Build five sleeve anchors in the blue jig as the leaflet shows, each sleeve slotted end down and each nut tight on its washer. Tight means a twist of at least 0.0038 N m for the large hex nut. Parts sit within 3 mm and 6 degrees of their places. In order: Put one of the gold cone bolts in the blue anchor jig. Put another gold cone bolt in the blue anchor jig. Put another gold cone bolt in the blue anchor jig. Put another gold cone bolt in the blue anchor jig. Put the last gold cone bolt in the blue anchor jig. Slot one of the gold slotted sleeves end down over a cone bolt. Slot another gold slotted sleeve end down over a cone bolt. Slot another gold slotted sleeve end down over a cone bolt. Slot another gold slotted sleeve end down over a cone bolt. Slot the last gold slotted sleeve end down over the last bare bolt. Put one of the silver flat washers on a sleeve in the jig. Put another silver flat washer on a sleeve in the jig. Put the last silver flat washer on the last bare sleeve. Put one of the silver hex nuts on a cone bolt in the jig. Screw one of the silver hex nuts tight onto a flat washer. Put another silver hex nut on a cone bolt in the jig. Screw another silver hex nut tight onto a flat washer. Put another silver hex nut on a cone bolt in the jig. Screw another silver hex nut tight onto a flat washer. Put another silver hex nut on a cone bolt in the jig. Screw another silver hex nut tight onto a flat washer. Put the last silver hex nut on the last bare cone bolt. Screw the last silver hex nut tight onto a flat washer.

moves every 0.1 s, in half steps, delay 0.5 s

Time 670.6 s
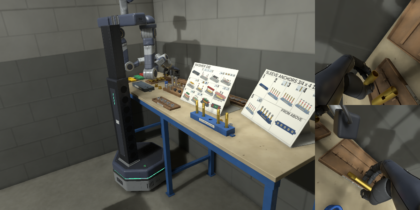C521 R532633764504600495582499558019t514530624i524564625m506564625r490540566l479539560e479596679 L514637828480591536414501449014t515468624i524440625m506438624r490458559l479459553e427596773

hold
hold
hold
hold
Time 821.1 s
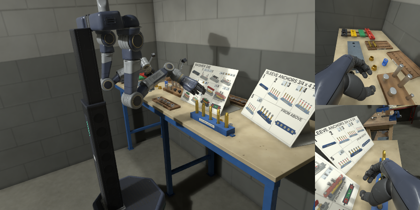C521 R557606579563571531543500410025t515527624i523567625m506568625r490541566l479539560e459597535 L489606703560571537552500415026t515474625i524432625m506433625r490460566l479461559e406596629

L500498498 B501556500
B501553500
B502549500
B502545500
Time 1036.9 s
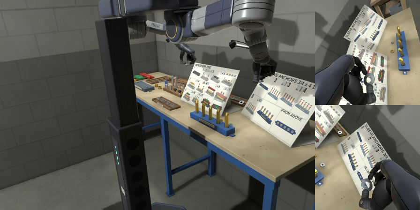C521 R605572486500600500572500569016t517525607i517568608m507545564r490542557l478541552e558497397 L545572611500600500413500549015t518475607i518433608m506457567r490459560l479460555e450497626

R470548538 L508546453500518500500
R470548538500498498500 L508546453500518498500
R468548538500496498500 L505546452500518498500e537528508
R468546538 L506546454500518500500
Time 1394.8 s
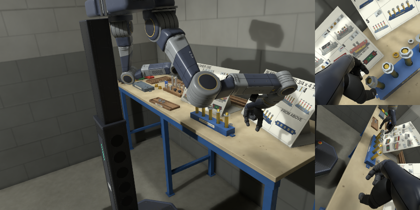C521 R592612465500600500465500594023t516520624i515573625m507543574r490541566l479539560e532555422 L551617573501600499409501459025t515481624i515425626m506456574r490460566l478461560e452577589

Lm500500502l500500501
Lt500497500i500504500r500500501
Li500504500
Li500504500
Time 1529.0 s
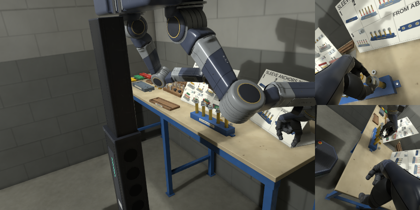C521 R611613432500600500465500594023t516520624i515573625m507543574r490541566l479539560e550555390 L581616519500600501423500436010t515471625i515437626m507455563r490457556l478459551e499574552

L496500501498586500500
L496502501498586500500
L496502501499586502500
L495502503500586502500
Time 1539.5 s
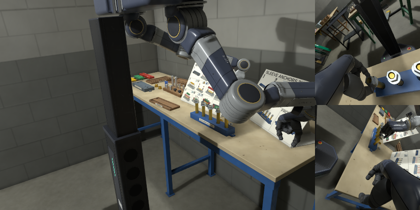C521 R611613432500600500465500594023t516520624i515573625m507543574r490541566l479539560e550554390 L580616519500600500573500569010t515471624i516436625m507455562r490457555l478458551e535540556

Li499495500m500500506r500502504l500502504
Lm500500506r500502507l501502506
L496498501500494500500m500501505
L496498501500470500500i500499500m500501504r500500505l501500504
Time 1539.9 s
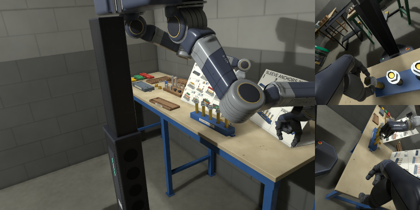C521 R611612433500600500465500594023t516520624i515573625m507543574r490541566l479539560e550554390 L580617519500600501573500568017t515475624i516432625m507455563r490457555l478458551e535540556

L496500501500444498500r500500502l500500502e463518560
L495498503500426498500
L495498503500414500500
L496498501500408500500e422534563
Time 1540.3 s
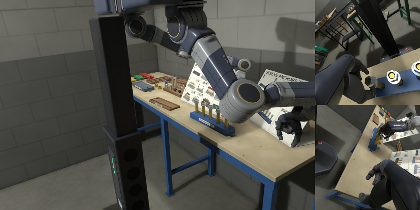C521 R611612432500600500465500594023t516520624i515573625m507543574r490541566l479539560e550554390 L580616519500600501573500568025t515481624i515426625m507456570r490459561l478461555e535540556

L498498499500406498500
L498500499500406498500e424526542
L498500500500408500500
L496498501500414500500
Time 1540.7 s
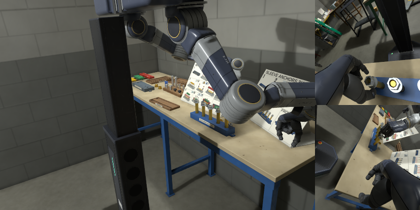C521 R611613432500600500465500594023t516520624i515573625m507543574r490541566l479539560e550555390 L580617519500600501543499591025t515481624i515425625m507457574r490460566l479461559e527544567

L496498499500420498500
L498498499500422498500
L498500499500420500500
L498500500500418500500
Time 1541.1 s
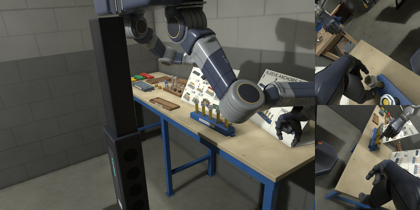C521 R611612432500600500465500594023t516520624i515573625m507543574r490541566l479539560e550555390 L580617519500600501473499596025t515481624i515425625m507457574r490460566l479461559e509551580

L499498502502410500500
L499500502502402500500
L497502503502400500500e512538419
L497502503502404501500t500497500i500502500
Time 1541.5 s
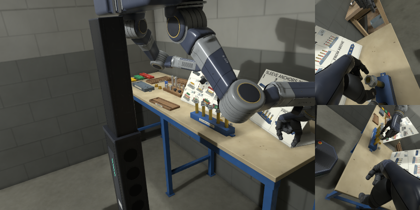C521 R611612433500600500465500594023t516520624i515573625m507543574r490541566l479539560e550555390 L580616518499600501421499562025t515481624i515425625m507457574r490460566l479461559e498557581

L497502505504412501500
L495504503502424501500t501493499i501507499m500500498r500500498l500499498
L494502501502454500500t500501500i500500501m499500500r500500501l501500500
L496498501502484500500t500497500i500503500r501500500
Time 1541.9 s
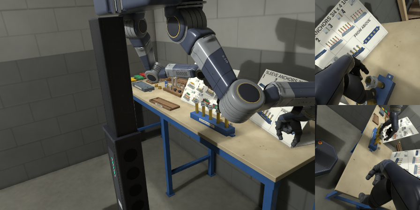C521 R610612432500600500465500594023t516520624i515573625m507543574r490541566l479539560e550555390 L581616518500600499400500498025t515481624i515425625m507457574r490460566l479461559e491571565

Lt500501501i500500501m500500501r500500501l500500501
Lt500497500i500504499
Lt500501500i499500500
hold
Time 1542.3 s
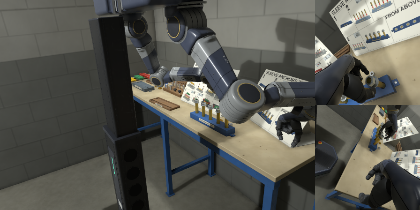C521 R611613432500600500465500594023t516520624i515573625m507543574r490541566l479539560e550555390 L580616518500600500425500434018t515476624i515429625m507457573r490460565l478461558e500573552

Lt500496500i500504500
Lt500496500
L496500501t500496500i500505500
Lt500496500i500504500
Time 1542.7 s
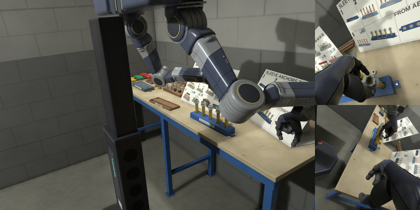C521 R610612433500600500465501594023t516520624i515573625m507543574r490541566l479539560e550555390 L580616519500600500427500431018t515477624i515429625m506457574r490460566l479461559e501573552

Li500504500
Lt500496500i500503500
L498500500500508500500t500498499i500503499e500498510
L498500500500526500500t500494498i501507498m500500498r500500498l500500499
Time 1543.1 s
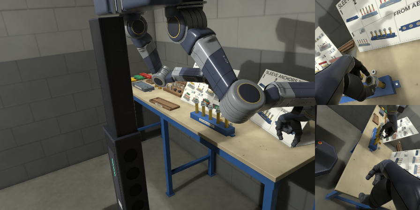C521 R611613432500600500465500594023t516520624i515573625m507543574r490541566l479539560e550555390 L580616519500600501427500432013t515473624i515433625m506457574r490460566l479461559e501573552

L496500501500546500500t501490497i502511496m500500497r500500497l501500497
L496500501500562500500i502511497m500500497
L496500501498572500500m500500497r500500497l501499497e460498538
L496500501498580500500t501489497m500500497r500500497
L499500502500584500500m500500497l500500498e486474563
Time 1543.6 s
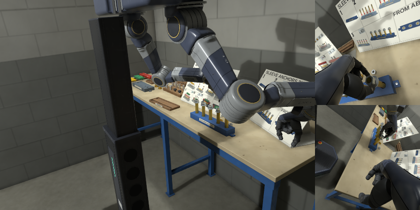C521 R611613432500600500465500594023t516520624i515573625m507543574r490541566l479539560e550555390 L580616519500600501425500434010t515471624i515435626m506457574r490460566l479461559e501573553

L498500500500586500500m500500497r500500497l500500498
L496500501500586500500
L494502501499584502500m500500497r500499497l500499498
L497502503499582502500
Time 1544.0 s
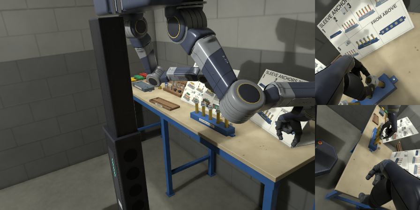C521 R610612432500600500465500594023t516520624i515573625m507543574r490541566l479539560e550555390 L580617518499600500404500472009t515471624i516437625m507457570r490460563l479461556e492573559

L497502503499580502500
L497502503499580502500m500499498r500499499l500499498
L498500500498582500500
L498500500498586500500
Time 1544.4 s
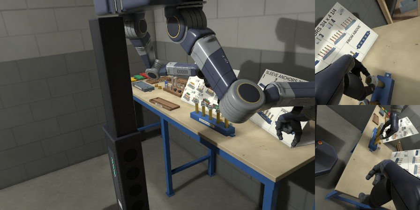C521 R611612433500600500465500594023t516520624i515573625m507543574r490541566l479539560e550555390 L580617518500600501407500537009t515470624i516436625m507456567r490460559l479460554e493565574

L496500499500588502500t501490498m500499499r500499499
L496500499500586502500
L496500499499584502500e579468444
L496500499499582502500
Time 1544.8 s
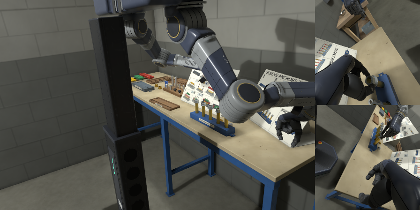C521 R611612433500600500465500594023t516520624i515573625m507543574r490541566l479539560e550555390 L580617519499600501445499584009t515470624i516436625m507456564r490459557l478459552e504552583

L496500499500574500500
L496500499500562502500
L496500499500552502500
L496500499500540502500t501493498i501507498
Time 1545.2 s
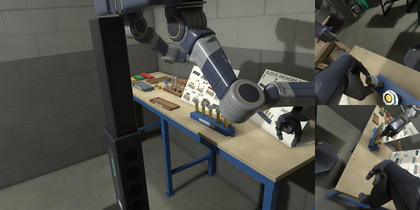C521 R611612433500600500465501594023t516520624i515573625m507543574r490541566l479539560e550555390 L580617519500600501507499600009t515470624i516436625m507455563r490458556l478458551e518548575

L496500499502522501500t500498500i500502500
L494500499t500501500i500499500
L494500499500502500500t500502500i500498500
Lt500503500i500497500
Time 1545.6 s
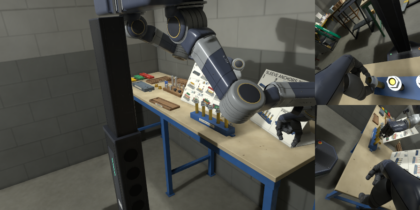C521 R611613432500600500465500594023t516520624i515573625m507543574r490541566l479539560e550555390 L580617519500600500558500581009t515470624i516436625m507455563r490458556l478458551e531542562

Lt500505500i500496500m500500501
Lt500509500i500492500m500501505r500502503l500501501
Li500493500m500501506r500502506l500502505
Lm500500506r500501505l500501504
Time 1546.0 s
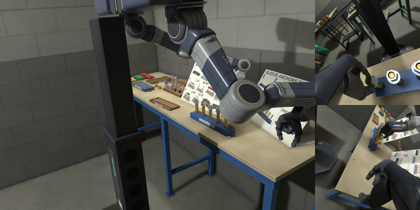C521 R611613432500600500465500594023t516520624i515573625m507543574r490541566l479539560e550555390 L580617519500600500573500569012t515471624i515435625m507455563r490458556l478458551e535540556

Lm500500506r500500503l501501506
L497498503500494500500m500501505r500500502
L496498501502470500500i500499500r500500502l501501504e486504530
L496498501502444500500m500501502r500500502l500500502
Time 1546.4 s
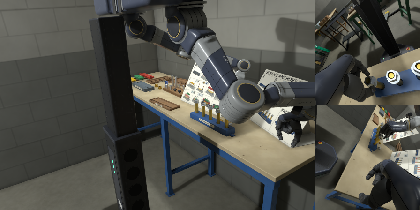C521 R611612433500600500465500594023t516520624i515573625m507543574r490541566l479539560e550555390 L580617519500600500573500569019t515477624i515430625m507455564r490458557l478459551e535540556

L495498503500426500500r500500502
L497498503500414498500r500500502e431530574
L496498501500408498500r500500502
L496498499500406498500
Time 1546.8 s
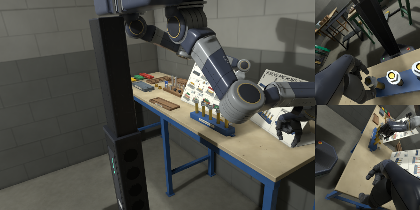C521 R611612432500600500465500594023t516520624i515573625m507543574r490541566l479539560e550555390 L580617519500600500572500570025t515481624i515426625m507456572r490460562l479461557e535541556

L498498499500406500500e427522546
L496500499500410500500e433524530
L496500499500414498500e434538509
L498498499500418498500
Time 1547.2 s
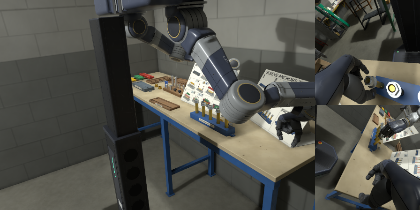C521 R611612433500600500465500594023t516520624i515573625m507543574r490541566l479539560e550555390 L580617519500600501526499597026t515482624i515425625m507457574r490460565l479461559e523545571

L498498499500418500500
L498500500500416500500
L499500502500412500500
L499500502502406500500
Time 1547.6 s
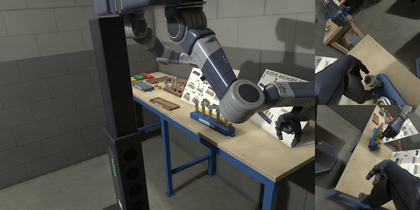C521 R610612432500600500465500594023t516520624i515573625m507543574r490541566l479539560e550555390 L580617519499600501457498590026t515482624i515425625m507457574r490460566l479461559e506552582

L499500502502402500500
L497502503502402501500
L495504503504404501500t500496500i500504500e544510441
L495504503504414501500r500500499
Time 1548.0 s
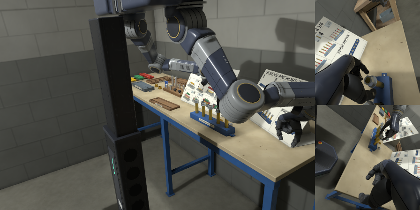C521 R611612433500600500465500594023t516520624i515573625m507543574r490541566l479539560e550555390 L580617518499600500412499547026t515482624i515425625m507457574r490460566l479461559e495562578

L497502503502430500500t500492499i500508499m500500498r500500497l500500498
L496502501502460500500t500499500i500501500m499500500r499500500l500501500
L496500501502486501500t500496499i500505499m500500499r499500500l501500500
L494498501500498502500t500502501i500498501m500499501r500500502l500500501
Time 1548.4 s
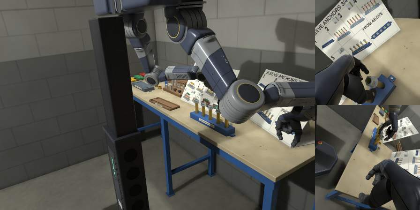C521 R610612432500600500465500594023t516520624i515573625m507543574r490541566l479539560e550555390 L580616518499600499405499468025t515481624i515425625m507457574r490460566l479461559e494574557

hold
L496500501
Lt500495500i500506500
Lt500494500
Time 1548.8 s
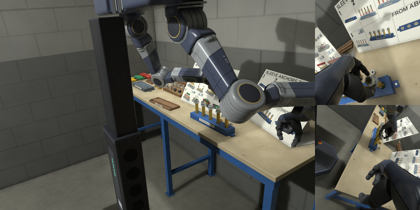C521 R611613433500600500465500594023t516520624i515573625m507543574r490541566l479539560e550555390 L581617518500600500426500432016t515476624i515431625m506457573r490460564l479461558e500573552

Lt500494500i500507500
Lt500495500i500506500
Lt500498500i500502500
Lt500496499i500506498r500500499
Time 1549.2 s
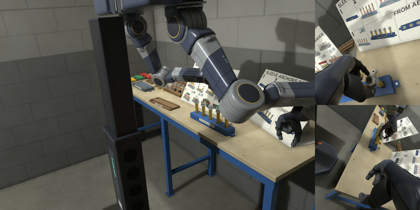C521 R610612433500600500465500594023t516520624i515573625m507543574r490541566l479539560e550555390 L580617519500600500427500432020t515477625i515429626m507456574r490460566l478461559e501573552

Lt500491497i501510496m500500497r500500497l501500498
Lt501488496i502513496
L498500500500504500500i502511497m500500497r500500497l501499497
L498500500500520500500t501488497i502511497m500500497r500500497
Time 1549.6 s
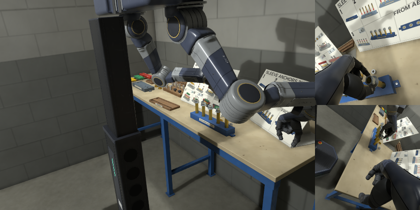C521 R611613432500600500465500594023t516520624i515573625m507543574r490541566l479539560e550555390 L580617519499600501427500432011t515472625i515435626m507456574r490460566l478461559e501573552

L496500501500540500500m500500497r500500497l500500498e471504523
L496500501500558500500m500500497r500500497l500500498
L496500501498570500500
L496500499498578500500m500500497r500499497l500499498e461496542
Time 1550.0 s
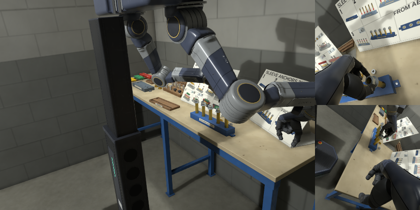C521 R611612433500600500465500594023t516520624i515573625m507543574r490541566l479539560e550555390 L580617519499600501427500432010t515471624i515437625m507456572r490460564l479461558e501573552

L496500499500584500500
L496500501500586500500m500500497r500499498l500499498e498466572
L496500501498586500500
L497502503498584500500m500499497r500499498l500499498
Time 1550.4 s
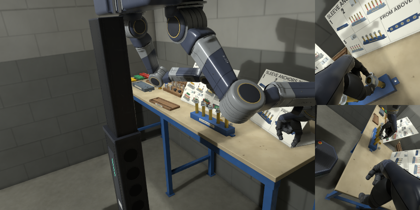C521 R611612432500600500465500594023t516520624i515573625m507543574r490541566l479539560e550555390 L580617519499600501411500455009t515471624i516437625m507456568r490460560l479460555e495574556

L497502503499582502500
L497502503500582502500
L497502503500582500500t502489497r499499499
L496502501499584502500
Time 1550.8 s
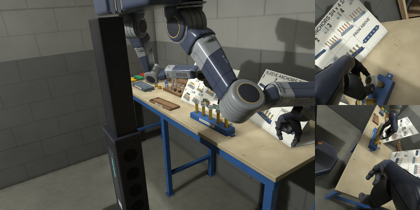C521 R611613432500600500465500594023t516520624i515573625m507543574r490541566l479539560e550555390 L580617518500600501403499524009t515471624i516437625m507456565r490459558l478459552e492567572

L498500500499586502500
L498500500499588502500
L496500499499588502500
L495500497498586500500
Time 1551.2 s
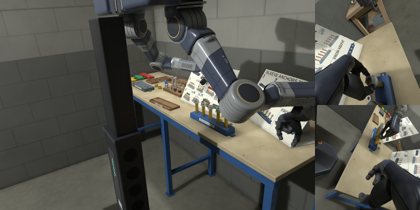C521 R611612433500600500465500594023t516520624i515573625m507543574r490541566l479539560e550555390 L580617519500600501430499572010t515471624i516437625m507455562r490458556l478458551e500556581

L496500499500584500500e578464439
L496500499500574502500
L496500499500564502500
L496500499500554502500
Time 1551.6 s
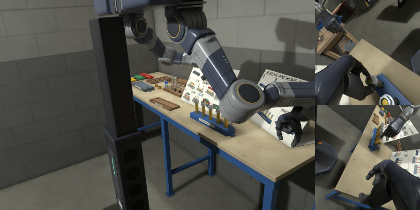C521 R611612432500600500465501594023t516520624i515573625m507543574r490541566l479539560e550555390 L580617519500600501487499599010t515471624i516437625m507455562r490457556l478458551e513550578

L496500499502544501500t501491498i501510497
L494498499502526501500t500497499i500504499
L494498499502510501500t500501500i500499500
Lt500502500i500498500
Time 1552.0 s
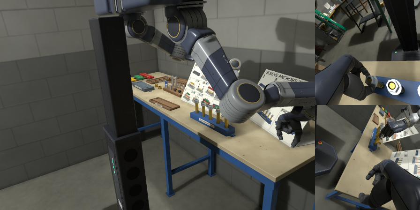C521 R611612432500600500465500594023t516520624i515573625m507543574r490541566l479539560e550555390 L580617519500600500552500586009t515470624i516437625m507455562r490457556l478458551e530543563

Lt500503500i500497500
L496498501500500500500t500504500i500496500
Lt500509500i500490500m500501505r500502503l500501501
Lt500507500m500501506r500502506l501502505
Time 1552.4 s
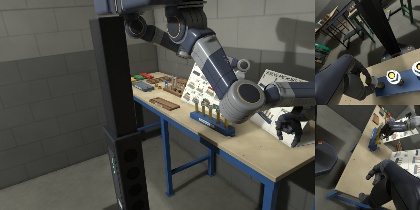C521 R611613432500600500465500594023t516520624i515573625m507543574r490541566l479539560e550555390 L580617519500600500572500569010t515471624i515437625m507455562r490457556l478458551e535541556

Lm500500506r500501505l500502504
Lm499500506r500500503l501501506
L496500499500498500500m499501505r500500502
L496500501500476500500m500501504r500500502l501501504
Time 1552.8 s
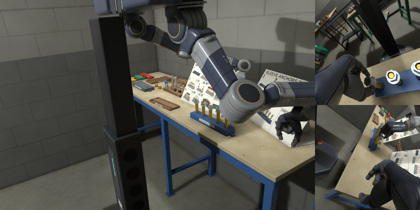C521 R611612433500600500465500594023t516520624i515573625m507543574r490541566l479539560e550555390 L580617519500600501573500569015t515474624i515433626m507455562r490457556l478458551e535540556

L496498501500448500500m500500502r500500502l500500502e468514555
L497496503500428498500r500500502l500500501
L497498503500416498500m500500501r500500502
L496498501500410498500r500500502e423534567
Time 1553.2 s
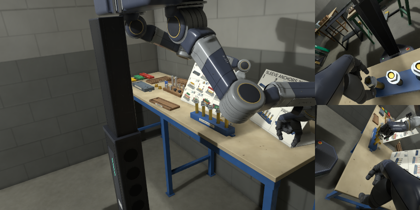C521 R611612432500600500465500594023t516520624i515573625m507543574r490541566l479539560e550555390 L580617519499600501573500569026t515481624i515425626m506456571r490459561l479460557e535541556

L496498499500406500500
L496498499500406500500
L498498499500408500500e432518536
L498498499500414498500
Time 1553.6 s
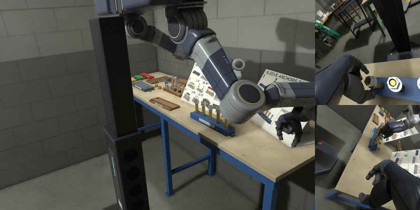C521 R611613433500600500465500594023t516520624i515573625m507543574r490541566l479539560e550555390 L580617519500600501538499593026t515481624i515424626m506456574r490459564l479461559e524546570

L496500501500420498500
L496500499500422500500
L498498499500420500500
L500498500500418500500
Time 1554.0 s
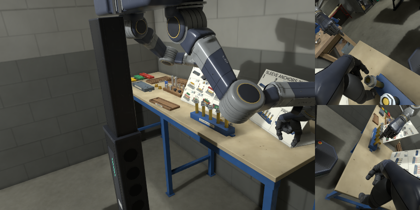C521 R610612433500600500465500594023t516520624i515573625m507543574r490541566l479539560e550555390 L580617519499600501476499597026t515481624i515424626m506457574r490459566l479461560e510551579

L500498502502410500500
L499500502502404500500
L497502503502400500500
L497504505502402501500t500499500i500502500e531522429
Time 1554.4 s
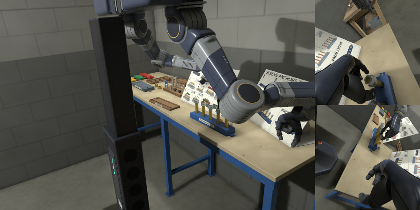C521 R611612433500600500465500594023t516520624i515573625m507543574r490541566l479539560e550555390 L580617518499600501419499558026t515481624i515424626m506457574r490459566l479461560e497559580

L495504505504410501500t500498500
L497502503504420501500t500494499i500507499m500500498r500500499l500500499
L496502501502446501500t500497500i500503500m500499500r500500501l500501500
Lt500497500i500504500m500499500r500501500l501500500
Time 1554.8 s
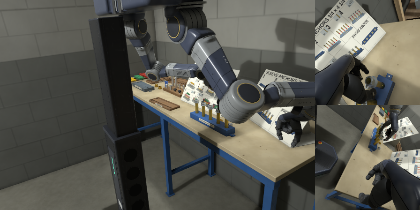C521 R610612432500600500465500594023t516520624i515573625m507543574r490541566l479539560e550555390 L581616518500600499400500493026t515481624i515424626m506457574r490459566l479461560e492572562

L495500503500496500500t500502500i500499500m500500501r500500501l500500501
Lt500500501
Li500501500
Lt500496500i499504500
